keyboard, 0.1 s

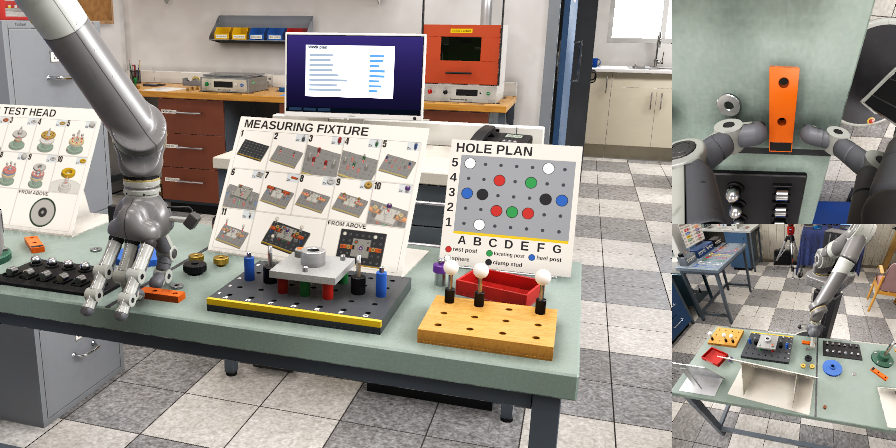R -323 455 1207, -1 100 -2, -30 -2 -95, 34, tips 0 -30 158, 30 125 157, 0 27 160, -30 125 157. Base. Camera 440, 0 26 97, 100 -1 0

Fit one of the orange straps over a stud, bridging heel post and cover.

> a1 f1
